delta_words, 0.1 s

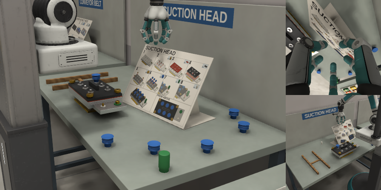R 58 222 1452, -1 100 0, 54 0 -84, 56, tips 0 -36 146, 34 -11 146, 21 29 146, -21 29 146, -35 -11 146. Base. Camera 526, 0 31 95, 100 0 0

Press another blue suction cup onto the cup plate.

R right 62 up 7 near 14 ccw 2 tipright 1 open 1t500500500i500500500m500500500r500499500l500500500 B500500500
